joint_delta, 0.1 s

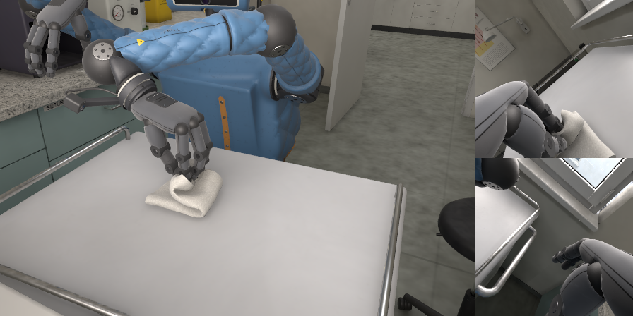R joints 143 30 -81 100 90 -98 70, 555 -102 1066, 0 0 -100, 100 0 0, 96, tips 17 -13 122, 29 106 124, 6 107 125, -18 107 121. L joints 143 8 -127 66 90 -116 123, 670 252 964, 1 32 -95, -4 -95 -32, 1, tips 16 -30 124, 24 -48 124, 6 -48 125, -13 -47 121. Torso joints 136. Camera 1128 570 1282, -79 -40 -46, -46 89 2

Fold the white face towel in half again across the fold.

L491490504494501499508499t502484495i499507497m500505497r499499500
